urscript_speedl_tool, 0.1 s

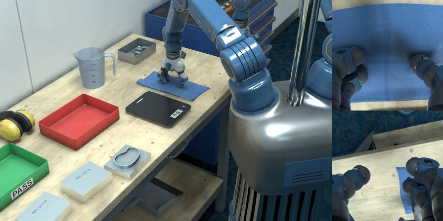R 274 896 1749, 0 100 0, -74 0 -67, 40, tips 0 -32 116, 15 30 117, -15 30 118. L 20 1070 1830, 1 100 -1, 84 -1 -55, 51, tips 0 38 116, 15 -36 117, -15 -36 117. Camera 1093, -1 56 83, 100 1 0

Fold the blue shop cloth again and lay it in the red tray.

speedl(in_tool([0.000, 0.000, 0.000, 0.00, 0.00, 0.00]), a=5) # right
rq_move(167) # right
set_thumb([0.000, 0.000, 0.000]) # right
set_index([0.000, 0.000, 0.000]) # right
set_middle([0.000, 0.000, 0.000]) # right
speedl(in_tool([0.004, 0.000, 0.001, -0.02, 0.01, 0.00]), a=5) # left
rq_move(144) # left
set_thumb([0.000, -0.026, -0.002]) # left
set_index([-0.001, 0.021, 0.001]) # left
set_middle([-0.001, 0.019, 0.001]) # left
